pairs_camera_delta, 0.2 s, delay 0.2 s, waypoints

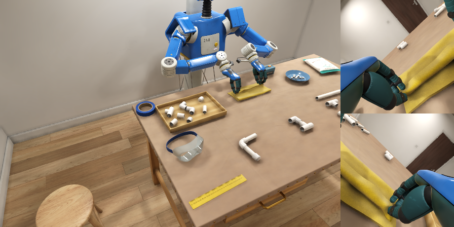R 399 -138 1385, 18 92 36, 40 26 -88, 7, tips 15 35 123, 21 57 125, 4 57 125. L 571 -201 1451, 18 92 36, -40 -26 88, 7, tips 15 -34 124, 22 -55 126, 4 -57 125. Base. Camera 1571, -4 -78 -63

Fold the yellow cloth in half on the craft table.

R: position x=-8 y=-12 z=+9 rotation rx=+0.2 ry=-0.1 rz=+0.1 grip=+27 thumb thumb_x=+1 thumb_y=-15 thumb_z=+1 index index_x=+0 index_y=+12 index_z=+0 middle middle_x=+0 middle_y=+12 middle_z=+0 | L: position x=-9 y=-13 z=+10 rotation rx=+0.6 ry=-0.2 rz=+0.1 grip=+24 thumb thumb_x=+0 thumb_y=+11 thumb_z=+0 index index_x=-1 index_y=-15 index_z=-1 middle middle_x=+0 middle_y=-13 middle_z=+0 | base forward=+0 left=+0 turn_left=+0.0
